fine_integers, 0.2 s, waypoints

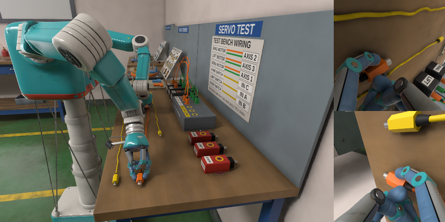R 366 -486 849, 10 -70 -70, 76 51 -40, 0, tips 0 26 78, 20 0 126, 0 21 126, 16 0 92. L 369 114 850, 9 71 -70, -77 49 40, 0, tips 0 -25 79, 26 0 126, 0 -13 124, 14 0 93. Base. Camera 426 -950 1256, 5 92 -39, 100 -5 0
36560,-48598,84941,10373,23529,-9084,0,0,2602,7843,1981,0,12647,0,2058,12650,1563,0,9166,36902,11443,85001,-10631,23426,9178,0,0,-2549,7860,2600,0,12582,0,-1315,12357,1437,0,9255,0,0,0

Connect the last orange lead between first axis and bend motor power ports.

36568,-48599,84914,10370,23528,-9088,0,0,2296,8424,903,0,12239,0,759,12150,2028,0,8144,36899,11463,84987,-10631,23423,9183,0,0,-2344,8456,1639,0,12480,0,-18,11657,1778,0,8385,0,0,-1
